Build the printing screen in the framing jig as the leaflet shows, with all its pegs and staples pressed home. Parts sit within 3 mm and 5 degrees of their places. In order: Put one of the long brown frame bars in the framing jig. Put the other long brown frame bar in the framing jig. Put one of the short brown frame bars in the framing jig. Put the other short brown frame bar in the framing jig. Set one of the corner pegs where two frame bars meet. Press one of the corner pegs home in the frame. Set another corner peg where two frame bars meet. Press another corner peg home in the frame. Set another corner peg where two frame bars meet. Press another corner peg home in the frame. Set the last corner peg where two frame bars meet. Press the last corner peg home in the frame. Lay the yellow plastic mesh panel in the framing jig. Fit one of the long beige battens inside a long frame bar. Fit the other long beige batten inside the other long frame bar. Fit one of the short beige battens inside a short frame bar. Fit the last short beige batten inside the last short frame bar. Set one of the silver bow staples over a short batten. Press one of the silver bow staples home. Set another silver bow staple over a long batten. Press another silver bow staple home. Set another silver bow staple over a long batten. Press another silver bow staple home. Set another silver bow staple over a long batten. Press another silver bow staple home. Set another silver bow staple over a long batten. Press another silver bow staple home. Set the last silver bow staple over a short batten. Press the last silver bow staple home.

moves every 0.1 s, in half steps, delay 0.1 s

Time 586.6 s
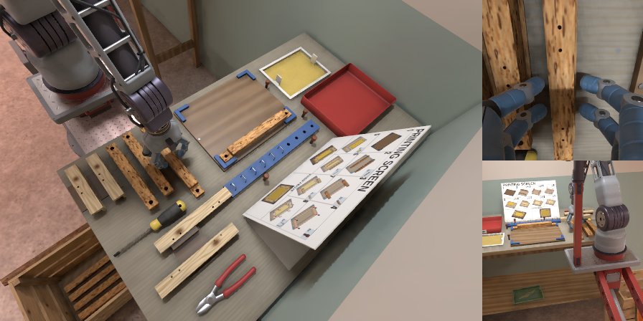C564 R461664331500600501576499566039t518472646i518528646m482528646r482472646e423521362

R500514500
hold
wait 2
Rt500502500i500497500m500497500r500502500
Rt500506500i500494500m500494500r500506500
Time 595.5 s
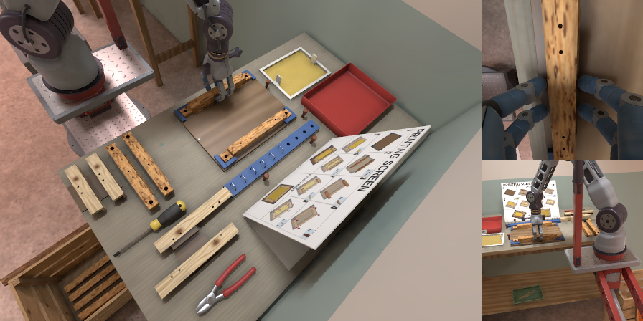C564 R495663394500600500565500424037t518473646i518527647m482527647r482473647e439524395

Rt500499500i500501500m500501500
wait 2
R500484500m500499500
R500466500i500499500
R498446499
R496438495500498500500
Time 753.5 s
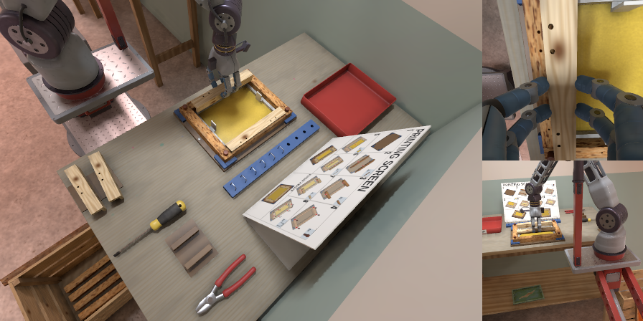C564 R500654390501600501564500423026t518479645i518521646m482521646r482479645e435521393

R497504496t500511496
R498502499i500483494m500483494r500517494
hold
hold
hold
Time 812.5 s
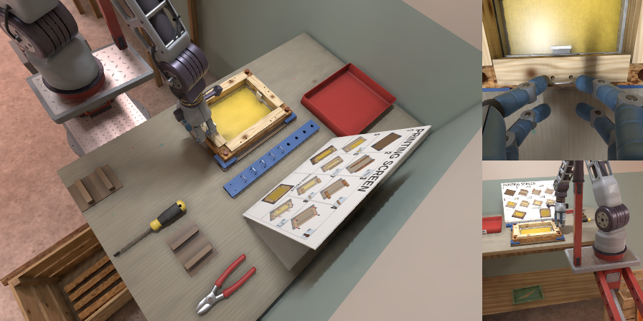C564 R482656349505600504565500424032t518476647i518524647m482524647r482476646e426519372

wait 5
R500494500
R502486501
R504482502498500504500
R503484504497500505500
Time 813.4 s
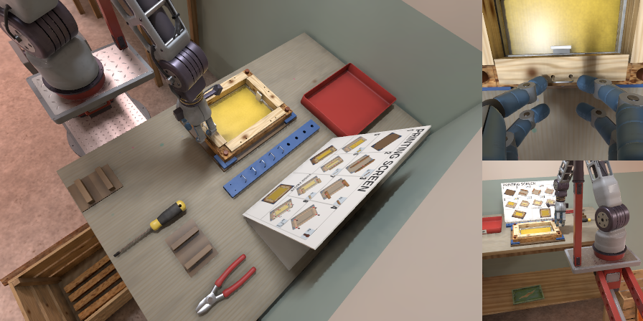C564 R482654349505600504565500424032t518476647i518524647m482524647r482476646e425519373

R503486504495500506500
R504488502494500508500
R504492502
hold
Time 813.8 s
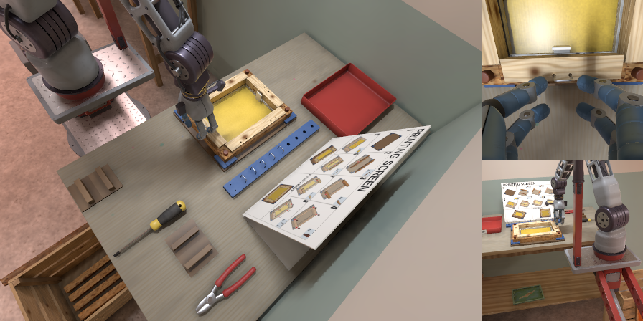C564 R483652350500600501565500424032t518476647i518524647m482524647r482476646e426518375

hold
hold
Rt500504500i500496500m500496500r500503500
Rt500505500i500495500m500494500r500505500
Rt500505500i500495500m500494500
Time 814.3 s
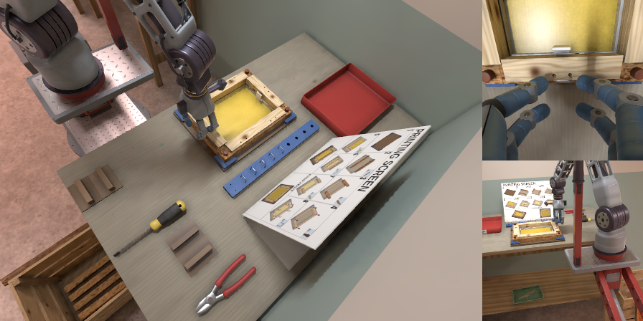C564 R483651350500600501565501424026t518479647i518522647m482521647r482478646e425518375

Rt500505500i500495500m500494500r500505500
Rt500505500i500495500m500494500r500505500
Rt500505500i500495500m500494500r500505500
Rt500505500i500495500m500494500r500505500
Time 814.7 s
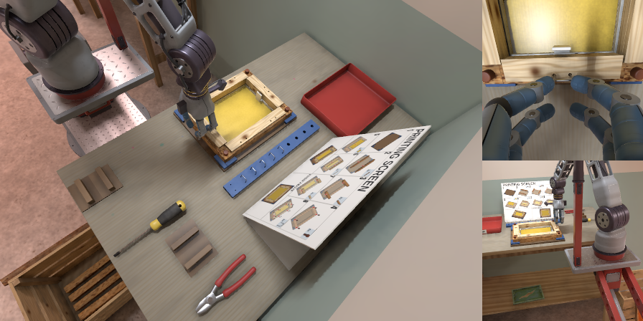C564 R483652350500600501565501424014t518485647i518516647m482514647r482484647e425518375

Rt500505500i500495500m500494499r500505500
Rt500505500i500495500m500494499r500505500
Rt500505500i500495500m500494500r500505500
Rt500505500i500499500m500495500r500505500
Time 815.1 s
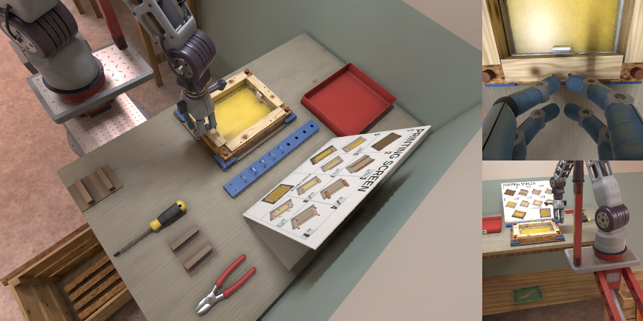C564 R483651350500600501565501424004t518492647i518512647m482507647r482490647e425518375

Rt500502500i500500499r500505500
Ri500496498r500501499
Rt500514493i500478490m500481490r500519490
Rt500526484i500462476m500465475r500534476
Rt500534475i500452462m500457462r500543464
Rm500458463r500542465
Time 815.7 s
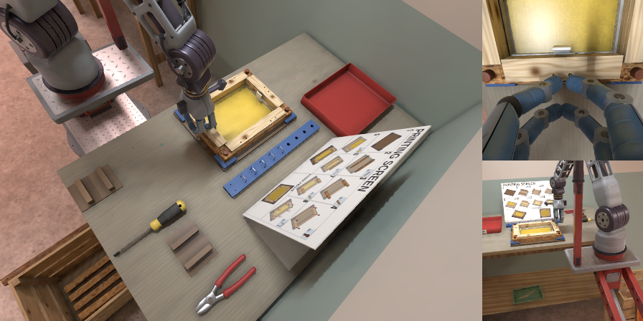C564 R483651350500600501565501424003t518493647i518512647m482503645r482494645e425518375

Rm500458464r500542466
Ri500452463r500541467
hold
R500496500
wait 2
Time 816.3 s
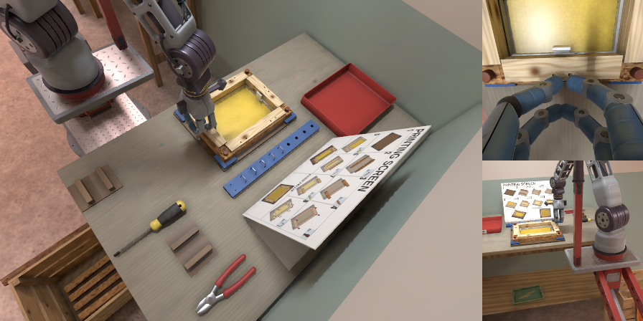C564 R483651350500600501565500424003t518494646i518513648m482503645r482494645e425518375

hold
Rt500531478i500450461
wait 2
Rt500527481i500454466m500463470r500537472
Rt500511492i500473483m500483487r500518488
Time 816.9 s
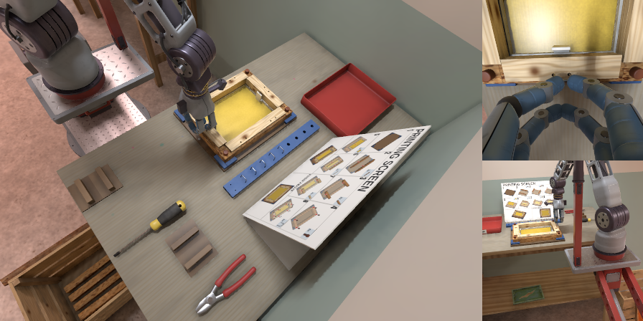C564 R483651350500600500565500424002t518495646i518513648m482503645r482494645e425518375

Rt500489500i500500496m500510499r500492500
Rt500482501i500511498m500520501r500482502
Rt500482501i500515501
Rt500490501m500513502
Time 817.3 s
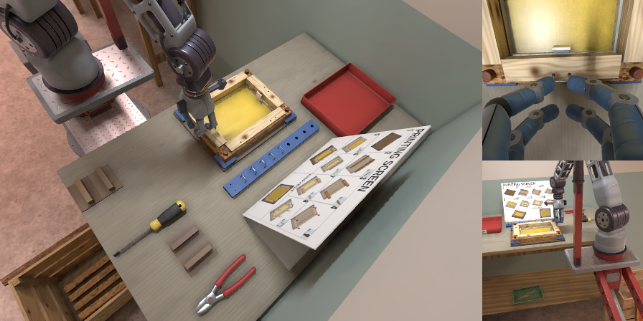C564 R483651350500600501565501424026t518478646i518520646m482519646r482481646e425518375

Rt500498500i500504501
hold
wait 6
R498506499
R496510500
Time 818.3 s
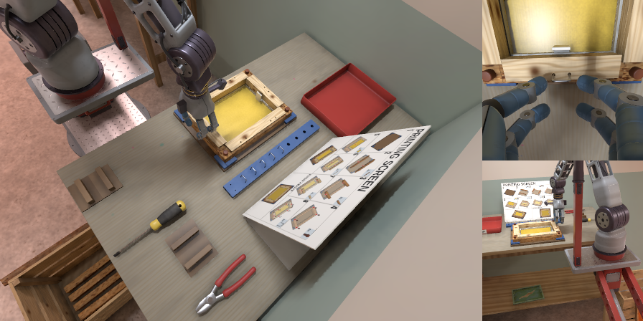C564 R483651350500600501565501424032t518476646i518524647m482524646r482476647e425518375

R497514501
R499514502
R500514500
R500512500
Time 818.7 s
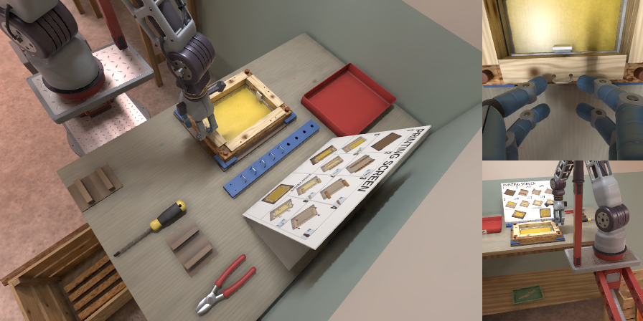C564 R482654350500600501565501424032t518476646i518524647m482524646r482476647e427519374

hold
hold
hold
Rt500503500i500496500m500497500r500504500
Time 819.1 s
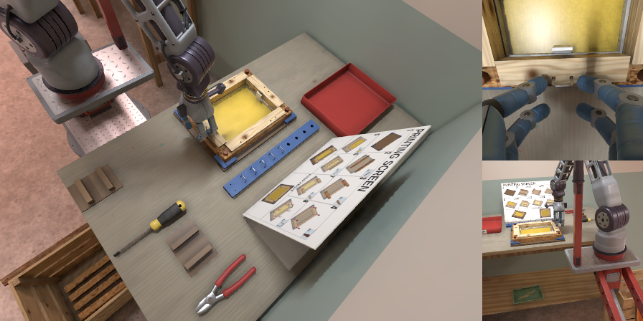C564 R482655350500600501565501424032t518476646i518524647m482524646r482476647e428519374

Rt500505500i500494500m500496500r500505500
Rm500496500r500505500
Rt500501500i500497499r500503499
Rt500504498i500492497m500493498r500508497
